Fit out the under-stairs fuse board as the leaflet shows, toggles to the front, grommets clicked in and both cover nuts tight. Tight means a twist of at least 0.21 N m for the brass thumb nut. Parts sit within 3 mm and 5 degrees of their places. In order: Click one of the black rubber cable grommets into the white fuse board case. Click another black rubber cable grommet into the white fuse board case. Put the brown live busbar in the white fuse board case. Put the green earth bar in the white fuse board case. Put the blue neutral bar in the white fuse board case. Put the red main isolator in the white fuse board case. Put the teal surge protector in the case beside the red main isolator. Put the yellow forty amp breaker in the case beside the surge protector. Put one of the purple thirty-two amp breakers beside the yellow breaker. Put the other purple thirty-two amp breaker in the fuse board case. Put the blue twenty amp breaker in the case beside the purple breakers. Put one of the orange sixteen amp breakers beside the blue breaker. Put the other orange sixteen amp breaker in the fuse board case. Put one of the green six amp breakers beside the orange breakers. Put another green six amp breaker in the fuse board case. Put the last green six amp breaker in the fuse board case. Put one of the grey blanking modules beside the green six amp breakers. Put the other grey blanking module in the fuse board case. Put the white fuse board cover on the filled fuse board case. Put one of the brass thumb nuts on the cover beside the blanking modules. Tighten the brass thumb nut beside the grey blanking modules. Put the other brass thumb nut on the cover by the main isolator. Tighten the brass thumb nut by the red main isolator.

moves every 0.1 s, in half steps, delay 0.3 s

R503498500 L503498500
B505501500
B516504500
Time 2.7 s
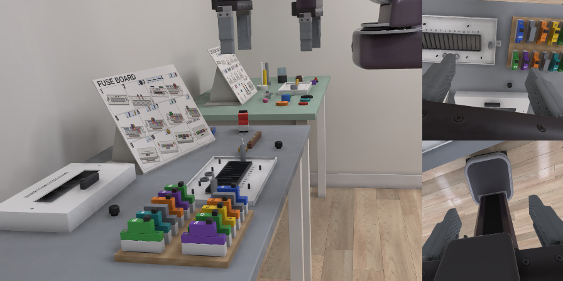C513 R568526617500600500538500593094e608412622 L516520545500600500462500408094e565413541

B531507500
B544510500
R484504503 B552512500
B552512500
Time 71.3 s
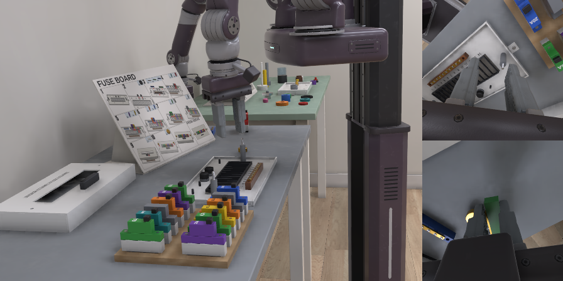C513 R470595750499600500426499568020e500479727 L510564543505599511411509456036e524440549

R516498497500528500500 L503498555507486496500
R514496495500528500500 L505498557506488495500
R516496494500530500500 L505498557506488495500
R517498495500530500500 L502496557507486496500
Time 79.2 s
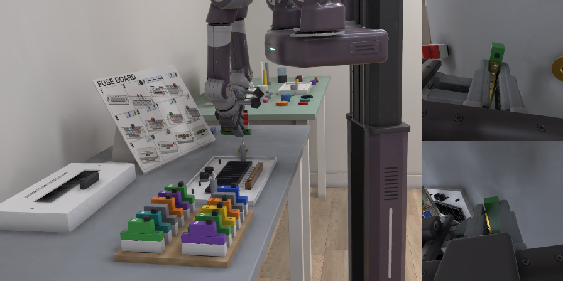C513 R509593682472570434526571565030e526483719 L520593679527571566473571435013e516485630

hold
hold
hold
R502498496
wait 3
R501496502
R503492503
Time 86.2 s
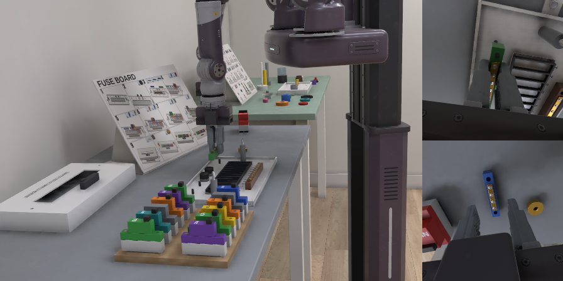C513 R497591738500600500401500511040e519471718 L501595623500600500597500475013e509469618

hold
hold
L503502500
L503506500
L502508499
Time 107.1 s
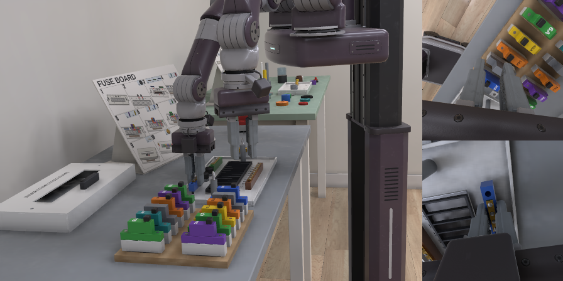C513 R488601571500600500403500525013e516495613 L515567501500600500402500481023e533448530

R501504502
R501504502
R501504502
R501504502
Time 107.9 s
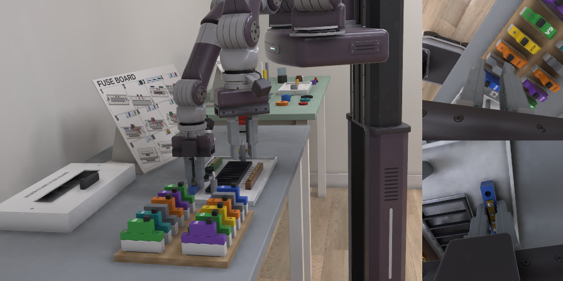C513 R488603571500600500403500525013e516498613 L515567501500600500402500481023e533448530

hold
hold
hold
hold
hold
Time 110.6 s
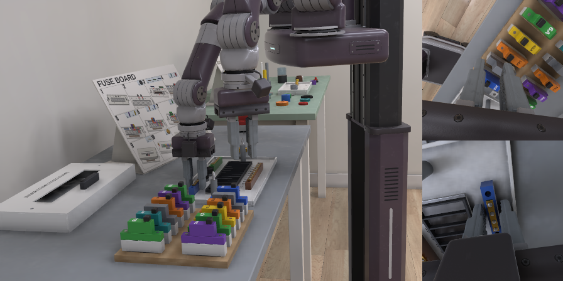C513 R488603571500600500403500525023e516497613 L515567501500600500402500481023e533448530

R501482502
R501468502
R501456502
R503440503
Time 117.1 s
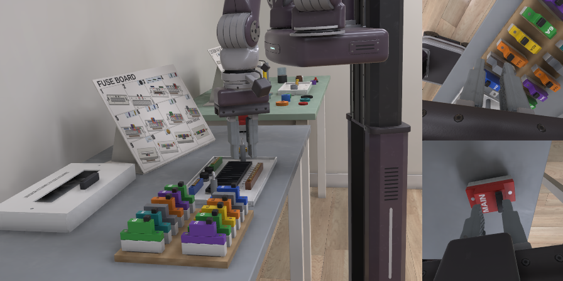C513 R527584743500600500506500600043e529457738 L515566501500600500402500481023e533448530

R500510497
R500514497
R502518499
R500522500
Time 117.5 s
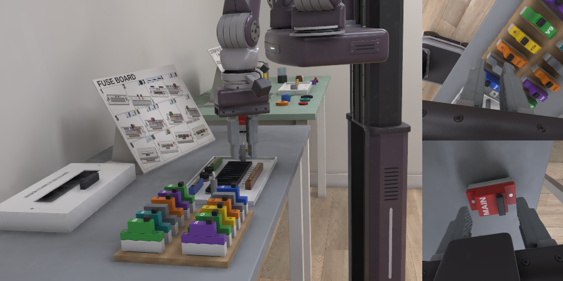C513 R526586742500600500506500600062e528459738 L515566501500600500402500481023e533448530

R500524500
R500522500
R501520502
R503514500
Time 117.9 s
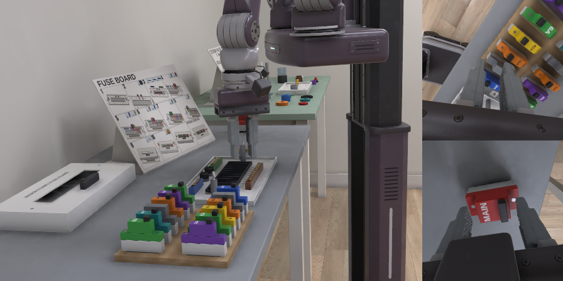C513 R526590742500600500506500600062e527464740 L515566501500600500402500481023e533448530

R503510500
R500504500
hold
hold
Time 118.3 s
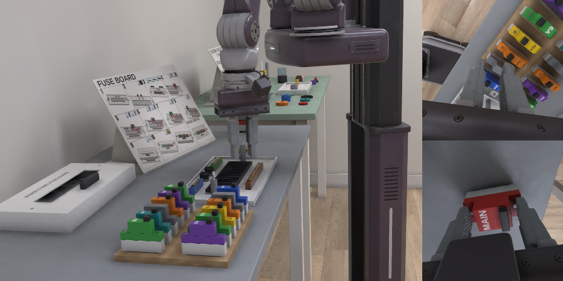C513 R526594742500600500506500600062e527467741 L515566501500600500402500481023e533448530

hold
R503498500500502500460
R503498500500502500460
R501500502500500500460
R500500500500500500490
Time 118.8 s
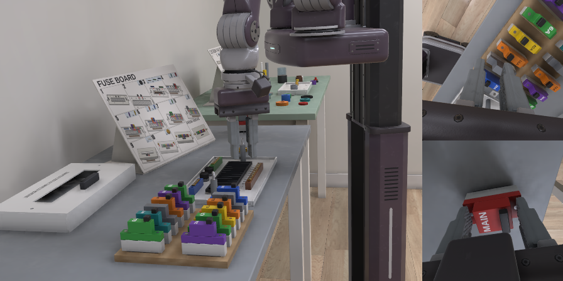C513 R526594742500600500506500600062e527467741 L515566501500600500402500481023e533448530

R500500500500500500490
R500500500500500500490
hold
hold
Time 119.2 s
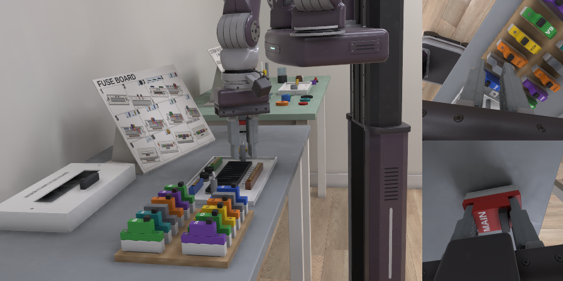C513 R526594742500600500507500600045e527467741 L515566501500600500402500481023e533448530

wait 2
R501494502
R501490502
R501480502
R502472499
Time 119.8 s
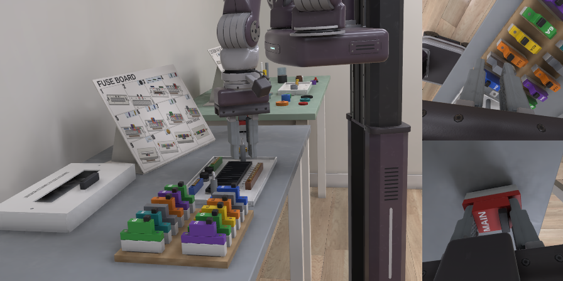C513 R526594742500600500507500600045e527467740 L515566501500600500402500481023e533448530

R501462492498502501500
R496460480498506501500
R488470465500512500500
R483484451500518500500
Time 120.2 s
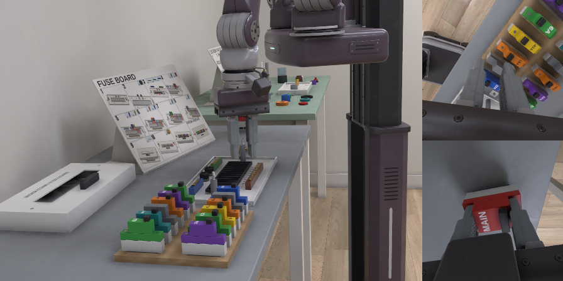C513 R526590742500600500507500600045e527464740 L515566501500600500402500481023e533448530

R482494444500520500500
R482496444498520501500
R482496444498522501500
R484498442498522501500
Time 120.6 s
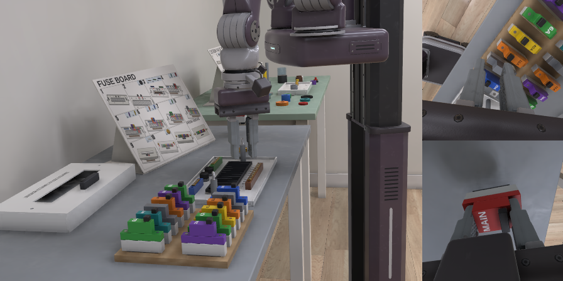C513 R523585734500600501517499599045e524458734 L515566501500600500402500481023e533448530

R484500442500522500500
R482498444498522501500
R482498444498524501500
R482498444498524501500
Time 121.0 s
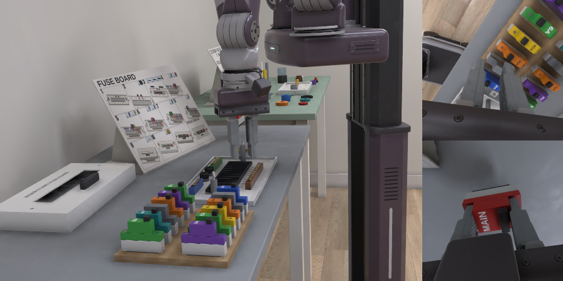C513 R519585722500600501532499595045e516458727 L515566501500600500402500481023e533448530

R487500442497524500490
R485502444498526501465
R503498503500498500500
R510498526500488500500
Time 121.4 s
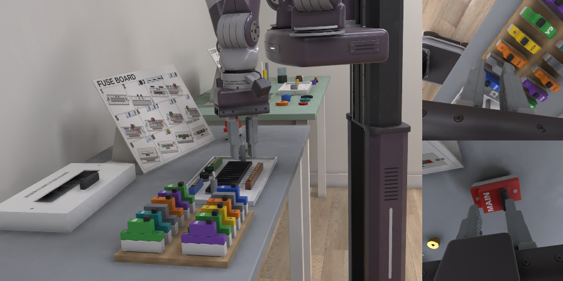C513 R515584710500600501548499588035e508458717 L515567501500600500402500481023e533448530

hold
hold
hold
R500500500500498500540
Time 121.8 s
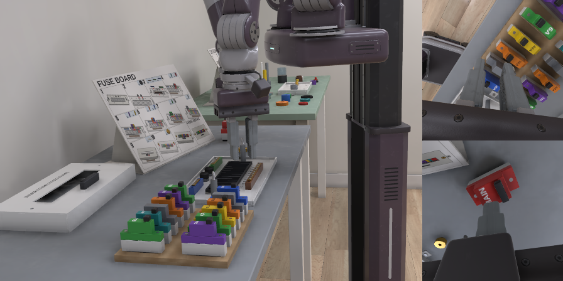C513 R515584709500600501550499587000e506458714 L515566501500600500402500481023e533448530

R498500501500494500540
R497498505500490500540
R495498507498486501535
R494500508498482501500
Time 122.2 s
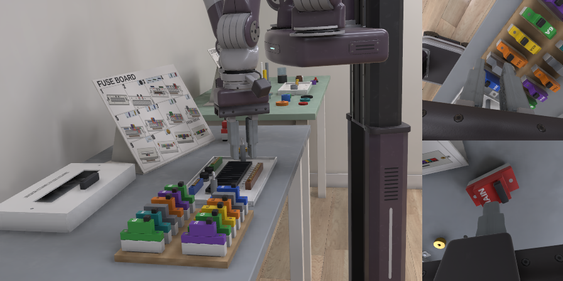C513 R514585709500600501548499588027e506458714 L515567501500600500402500481023e533448530

R492502507500476500500
R492508507500476500500
R492516507500478500500
R497524505500486500500
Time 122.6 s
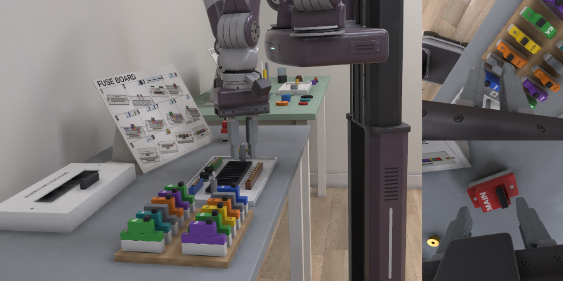C513 R513585710500600500536500593062e506458715 L515567501500600500402500481023e533448530

R500526503500494500500
R501524502
R503520500
R504518499
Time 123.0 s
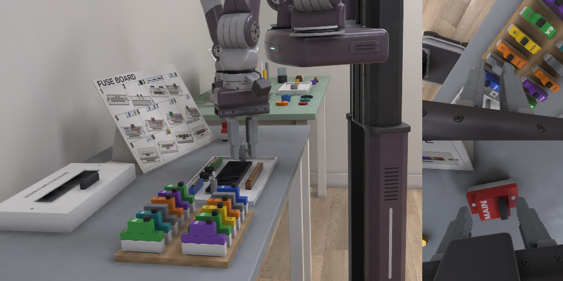C513 R512589711500600500526500597062e505463716 L515567501500600500402500481023e533448530

R501514502
R501508502
R501504502
hold
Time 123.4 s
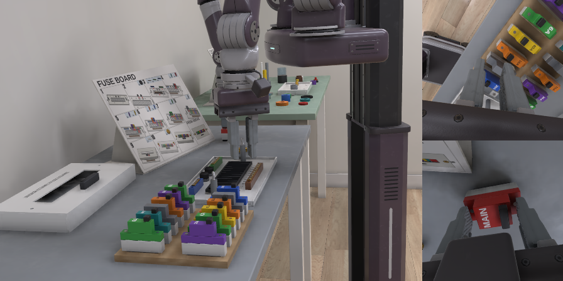C513 R512593711500600500526500597062e504466716 L515567501500600500402500481023e533448530

hold
hold
R500498500500500500460
R500498500500500500460
R501500502500500500460
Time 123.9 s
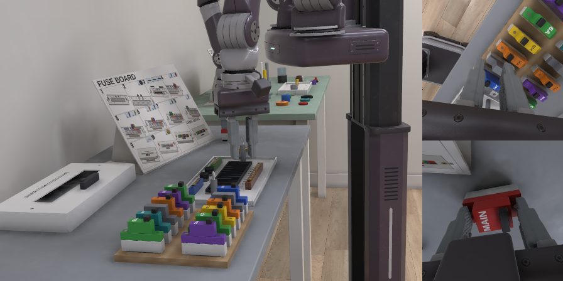C513 R512594711500600500526500597062e503468716 L515567501500600500402500481023e533448530

R503500500498500501490
R503500500500500500490
R503500500500500500490
hold
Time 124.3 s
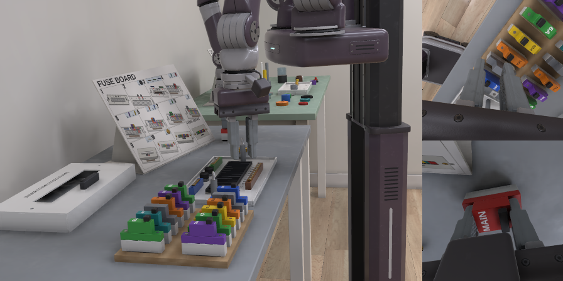C513 R511594711500600500526500597044e504468717 L515567501500600500402500481023e533448530

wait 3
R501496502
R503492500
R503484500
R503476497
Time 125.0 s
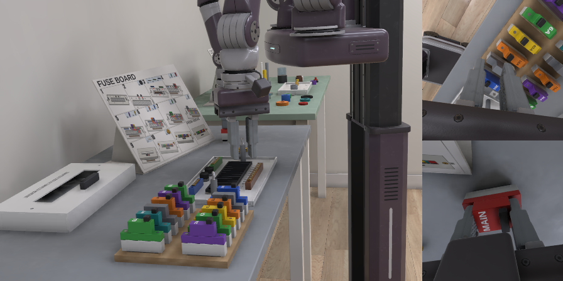C513 R512594711500600500526500597045e503468716 L515567501500600500402500481023e533448530

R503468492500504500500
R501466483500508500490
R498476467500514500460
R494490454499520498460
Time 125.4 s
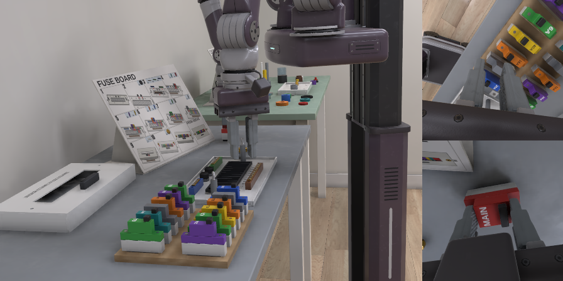C513 R512590710500600500526500597046e504465716 L515567501500600500402500481023e533448530

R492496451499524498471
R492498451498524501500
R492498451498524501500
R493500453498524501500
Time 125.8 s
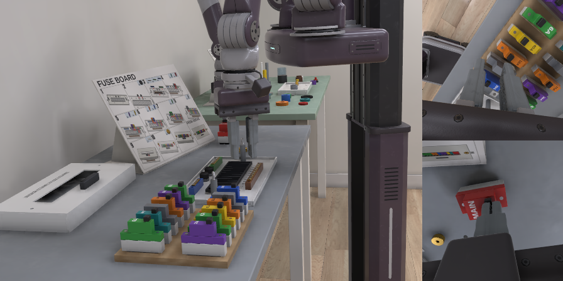C513 R511586703501600500537500593000e502460708 L515567501500600500402500481023e533448530

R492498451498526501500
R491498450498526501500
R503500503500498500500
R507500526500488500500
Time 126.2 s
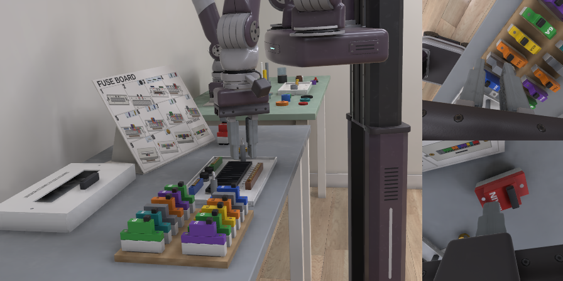C513 R509586692500600501553499585000e498460697 L515567501500600500402500481023e533448530

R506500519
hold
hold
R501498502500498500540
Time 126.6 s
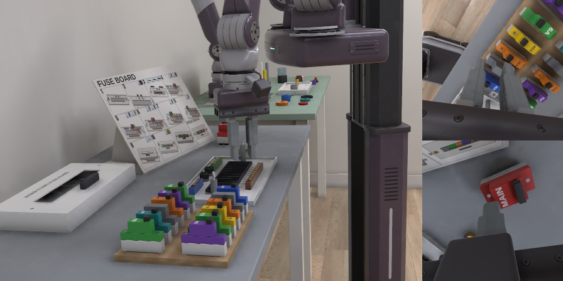C513 R508586691500600501555499583000e497460694 L515567501500600500402500481023e533448530

R503498503500496500540
R504498510500492500540
R505500514498488501526
R504498520498484501500
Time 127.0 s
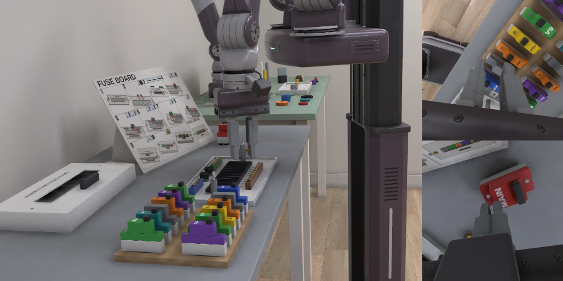C513 R508586691500600501554499584021e497460694 L515567501500600500402500481023e533448530

R504498523500480500500
R504502523500480500500
R503510521500482500500
R502518514500488500500
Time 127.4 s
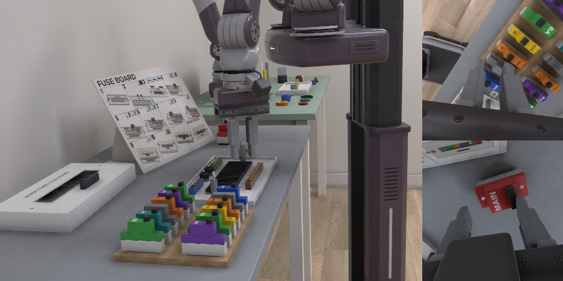C513 R509586694500600500546500589062e498460697 L515567501500600500402500481023e533448530

R502524506
R504524502
R503522500
R501518502
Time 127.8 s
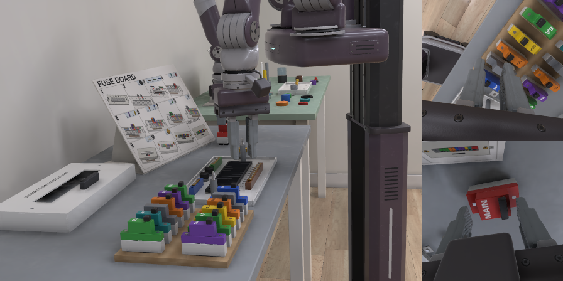C513 R509590698500600500536500593062e498464702 L515567501500600500402500481023e533448530

R501512502
R501506502
R500504500
hold
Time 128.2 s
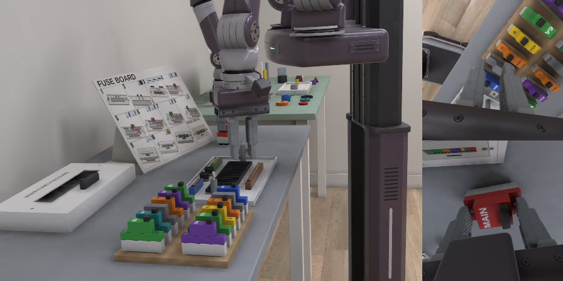C513 R509593698500600500536500593062e497467703 L515567501500600500402500481023e533448530

R503500500
hold
hold
hold
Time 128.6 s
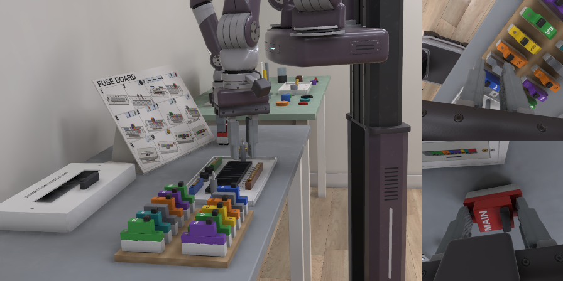C513 R509594698500600500536500593062e497469703 L515567501500600500402500481023e533448530

hold
R501500502500500500460
R501500502500500500460
R501498502500500500460
R501498502500500500490
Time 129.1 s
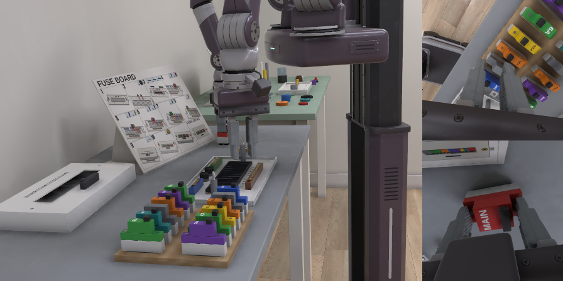C513 R509594698500600500536500593062e497469703 L515567501500600500402500481023e533448530

R501498502500500500490
R501498502500500500490
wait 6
R504498502
hold
hold
hold
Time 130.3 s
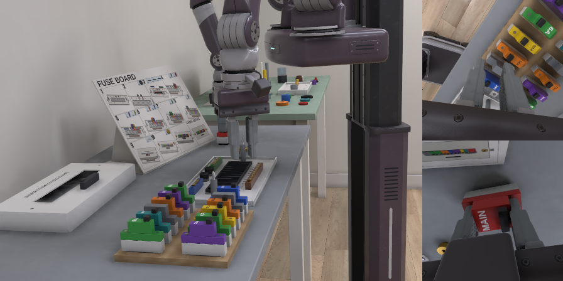C513 R509594698500600500536500593045e497469703 L515567501500600500402500481023e533448530

R501496502
R501492502
R501488502
R503482500
R503476500
R502472499
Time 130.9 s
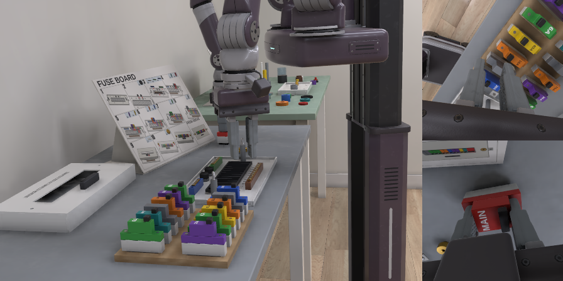C513 R509594698500600500536500593045e497468703 L515567501500600500402500481023e533448530

R499472490500504500500
R497474481500510500500
R493482474498514501500
R492492470498514501500
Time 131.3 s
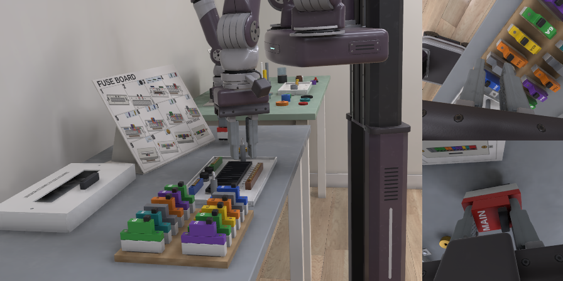C513 R509590698500600500536500593045e498464702 L515567501500600500402500481023e533448530

R491496468500516500500
R491498468500516500500
R492498470498516501500
R493498471498516501500
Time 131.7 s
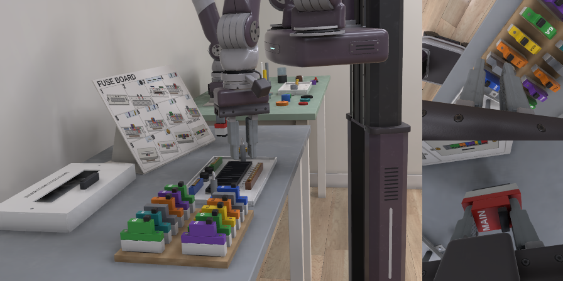C513 R508586692500600500544500590045e498460695 L515567501500600500402500481023e533448530

R493496471498514501500
R495496473499514498500
R494498478499512498500
R497498484498508501500
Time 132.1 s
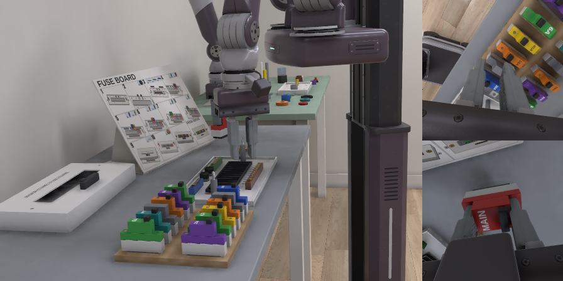C513 R506586685500600500556500583045e496460685 L515567501500600500402500481023e533448530

R499498490498506501500
R500498494
hold
hold
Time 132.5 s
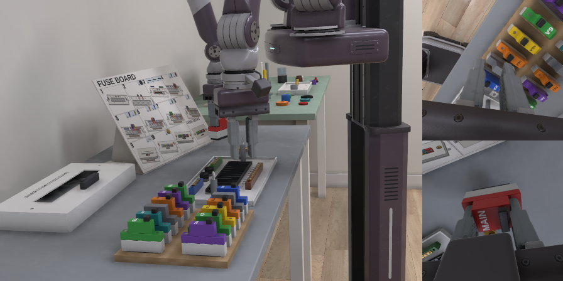C513 R504586681500600500562500579045e495460681 L515567501500600500402500481023e533448530

hold
R501498502500502500500
R500498497500504500500
R499496493500506500500
R498496489500510500500
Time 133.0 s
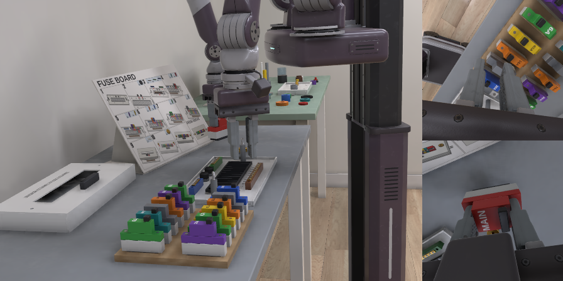C513 R504586680500600500563500578045e495460680 L515567501500600500402500481023e533448530

R498498483500514500500
R498498480500516500500
R496496477498518501500
R494496476498520501500
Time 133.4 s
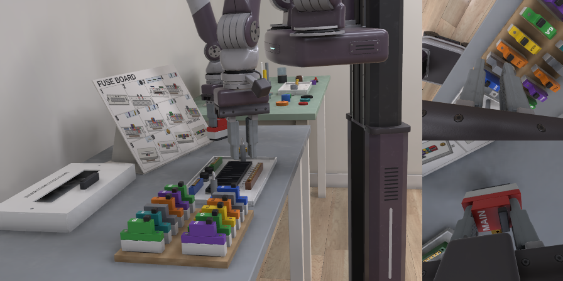C513 R504586677500600500567500574045e495459678 L515567501500600500402500481023e533448530

R494498476498522501500
R493498474500522500500
R493496474500522500500
R493496474500520500500
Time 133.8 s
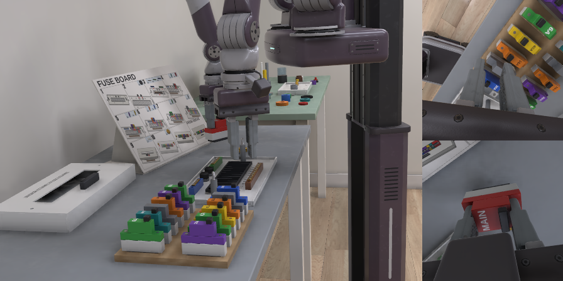C513 R502586672500600500577500564045e496459673 L515567501500600500402500481023e533448530

R494498476498520501500
R494498476498522501500
R494496476500522500500
R494496476499520498500
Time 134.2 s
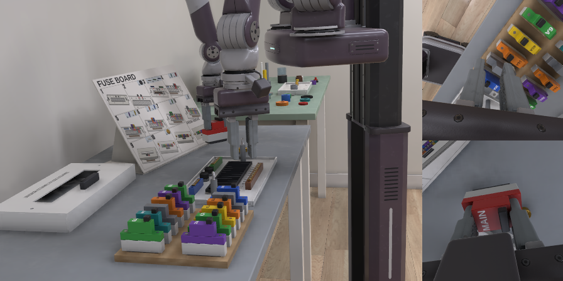C513 R501586666500600500586500551045e496459666 L515567501500600500402500481023e533448530

R493498474497520500500
R496498474498522501500
R496496474500522500500
R496496471500520500500
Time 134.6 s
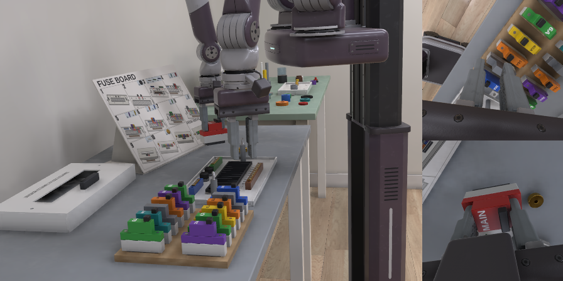C513 R499585661500600500593500537045e497458661 L515567501500600500402500481023e533448530

R494498468500520500500
R495498467498522501500
R495498467498522501500
R498496467500520500500
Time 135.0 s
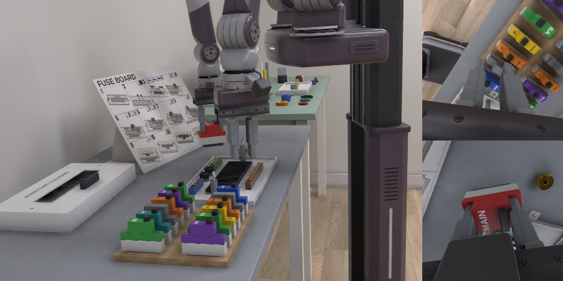C513 R498585654500600500598500522045e498458656 L515567501500600500402500481023e533448530

R495496467500520500500
R494496466498518501500
R497496466498518501500
R497496466500516500500
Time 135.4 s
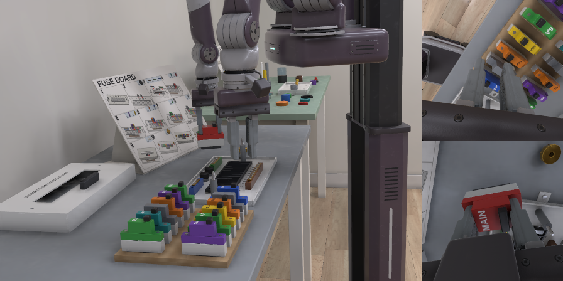C513 R497585647500600500600500506045e500458650 L515567501500600500402500481023e533448530

R498496464500516500500
R497496463498514501500
R500496463500512500500e520502480 Le499502498
R501494465500512500500
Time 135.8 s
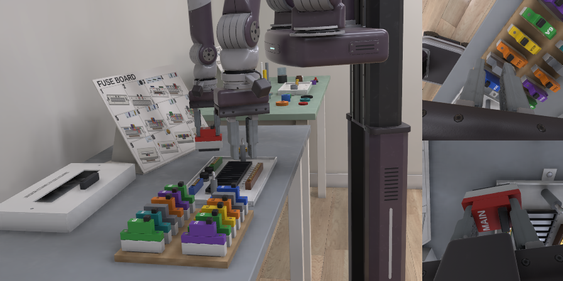C513 R495585639500600500600500493045e502458644 L515567501500600500402500481023e533448530

R504494465500512500500
R508496466500510500500
R515500468498508501500
R520498472498508501500
